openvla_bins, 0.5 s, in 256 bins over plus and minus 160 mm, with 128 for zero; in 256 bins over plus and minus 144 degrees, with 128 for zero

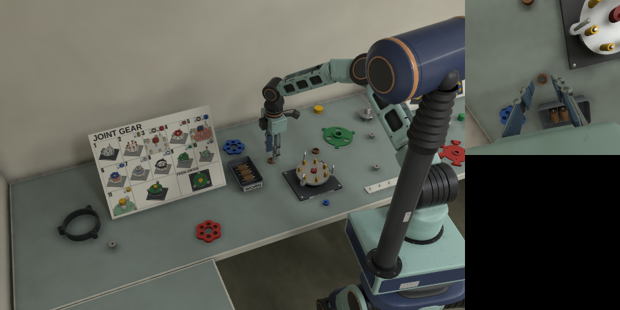R 151 -14 1755, 3 74 67, 37 62 -69, 46. Base. Camera 1224, -2 -74 -67

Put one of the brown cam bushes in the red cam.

127 132 131 128 128 128 85 128 128 128
